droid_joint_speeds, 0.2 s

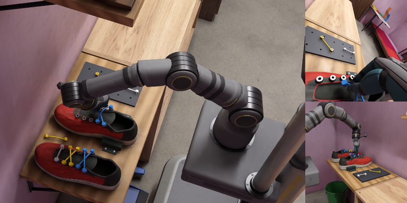R joints -14 49 9 68 -25 93 155, 500 80 105, 6 1 -100, -60 -80 -5, 0, tips 13 34 105, 14 44 106, 6 37 57. Torso joints 458. Base. Camera 217 901 1515, 7 -54 -84, -95 -30 11

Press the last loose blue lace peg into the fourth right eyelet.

[0.10, -0.71, 0.00, 1.02, 0.06, -0.76, 0.66, 1.00, 0.000, 0.000, 0.000, 0.000, 0.000, 0.000, 0.000, 0.000, 0.000, -0.003, 0.000, 0.000, 0.00]
